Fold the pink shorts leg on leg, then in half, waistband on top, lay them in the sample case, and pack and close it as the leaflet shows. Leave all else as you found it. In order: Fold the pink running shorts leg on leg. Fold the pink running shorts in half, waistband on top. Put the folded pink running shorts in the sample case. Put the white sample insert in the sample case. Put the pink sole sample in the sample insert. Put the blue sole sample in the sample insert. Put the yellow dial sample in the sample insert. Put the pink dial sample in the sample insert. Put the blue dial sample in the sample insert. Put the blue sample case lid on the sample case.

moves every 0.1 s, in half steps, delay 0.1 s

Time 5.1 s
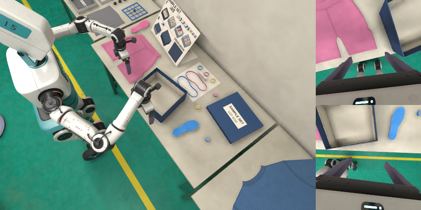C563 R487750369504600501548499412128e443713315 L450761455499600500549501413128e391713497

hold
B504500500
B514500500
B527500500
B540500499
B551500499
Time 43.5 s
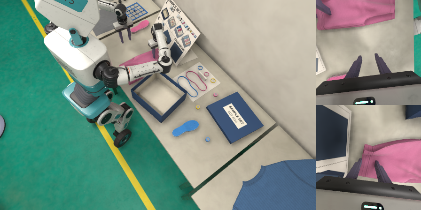C563 R506798507501600496413499451050e514725433 L444781531501600500413501451050e374715556

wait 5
R500508500502500499493
hold
R502508499500500500493
hold
hold
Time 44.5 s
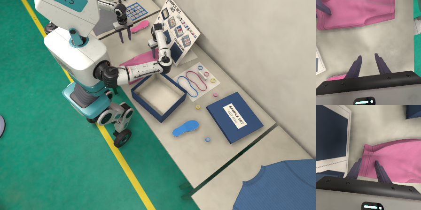C563 R506798507501600497413499451050e514726433 L444781531501600500413501451050e374715556

hold
R500508500500500500492
hold
hold
hold
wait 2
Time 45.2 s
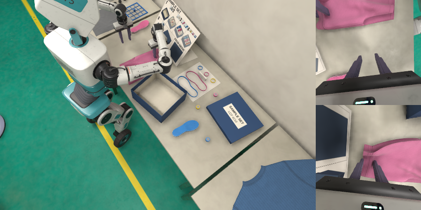C563 R506798507500600497413499451037e514726433 L444781531501600500413501451050e374715556

R502508499500500500492
hold
hold
hold
R500508497499500498492
hold
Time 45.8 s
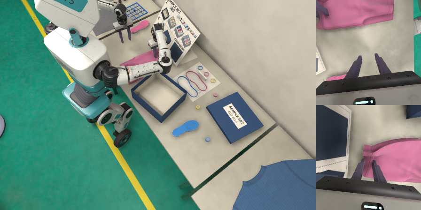C563 R506798507500600497413499451030e514726433 L444781531501600500413501451050e374715556

R500510497
R500510497498500501500
R500510497498500501490
R500508497
hold
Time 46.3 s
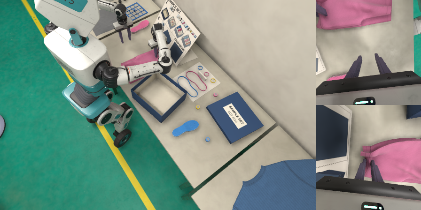C563 R507798507501600497413500451019e514726432 L444781531501600500413501451050e374715556

hold
R497510497498500501491
R497510497498500501491
R500508497498500501491
R500508497498500501491
R500510497498500501492
hold
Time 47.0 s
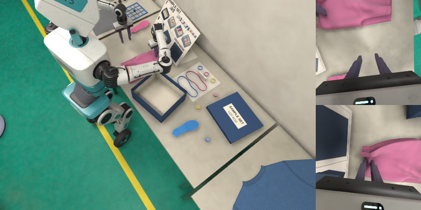C563 R507798507501600497413499451017e514726433 L444781531501600500413501451050e374715556

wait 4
R500504497
R499500496497500500500
R497496497
R496490498
R496482498
R496478498500500500495
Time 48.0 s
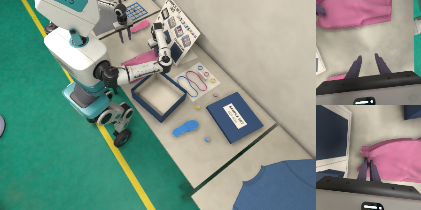C563 R506796507501600496413499451010e514725433 L444781531501600500413501451050e374715556

R493474498500500500495
R489472496500500500495
R486468496
R486468496
R484468493
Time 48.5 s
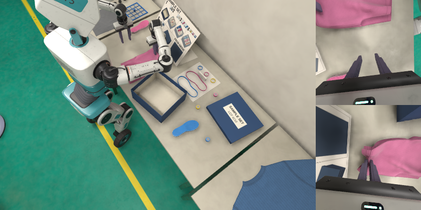C563 R504789506501600496413499451008e514722432 L444781531501600500413501451050e374715556

R480468488
R477468485
R475470484
R472472487
R470474488
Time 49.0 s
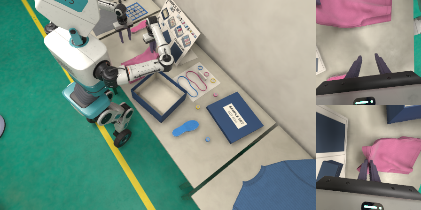C563 R497780502501600496413499452008e515718431 L444781531501600500413501451050e374715556

R469474487
R466476484
R465480479
R465484479
R464488478
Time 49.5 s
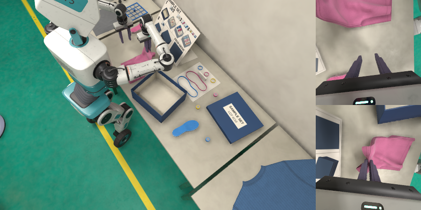C563 R489773498501600496413499451008e516716430 L444781531501600500413501451050e374715556

R462492479
R461498477
R458502477
R461506477
R462510479
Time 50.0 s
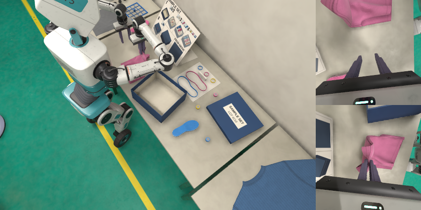C563 R478772492501600496413499452008e516715430 L444781531501600500413501451050e374715556

R464514480
R465516482
R469520484
R470522485
R470526485
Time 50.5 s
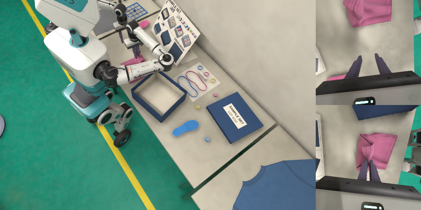C563 R469777487501600496413499452008e515717431 L444781531501600500413501451050e374715556

R472528484
R475528484
R477528488
R478528489
R481526492
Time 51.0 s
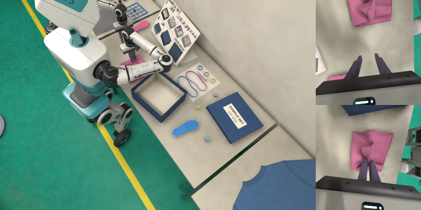C563 R462784483501600496413499452008e514722432 L444781531501600500413501451050e374715556

R484526493
R489526493
R493522495
R495520497
R496518498
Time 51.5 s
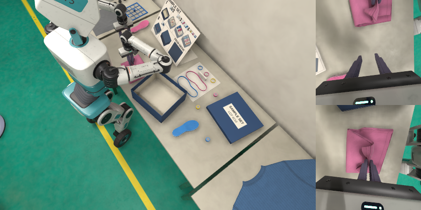C563 R458791481501600496413499451008e513726433 L444781531501600500413501451050e374715556

R498516501
R501512502
R501510502
hold
hold
